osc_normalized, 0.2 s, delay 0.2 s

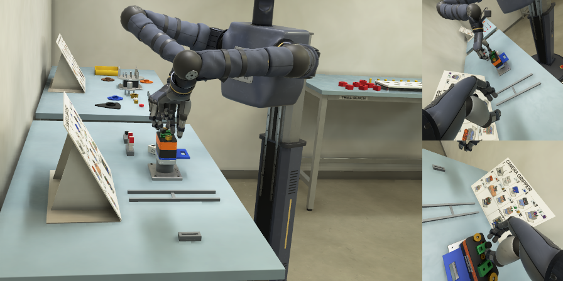R 438 5 1020, -1 -1 -100, 98 20 -1, 21, tips 15 29 124, 24 65 126, 6 65 125, -10 40 64, -21 40 57. L 581 291 1088, 0 0 -100, 34 94 0, 26, tips 14 -26 124, 24 -67 125, 6 -67 125, -10 -40 66, -22 -39 60. Base. Camera 1465 1550 1490, -60 -76 -27, -79 60 8

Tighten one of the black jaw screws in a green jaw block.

[0.000, -0.002, -0.001, -0.004, 0.006, 0.482, 0.56, 0.000, 0.000, 0.000, 0.000, 0.000, 0.000, 0.000, 0.000, 0.000, 0.000, 0.000, 0.007, 0.000, 0.000, 0.000, 0.000, 0.000, 0.000, 0.000, 0.000, 0.000, 0.45, 0.000, 0.000, 0.000, 0.000, 0.000, 0.000, 0.000, 0.000, 0.000, 0.000, 0.000, 0.000, 0.000, 0.000, 0.000, 0.000, 0.000, 0.000]
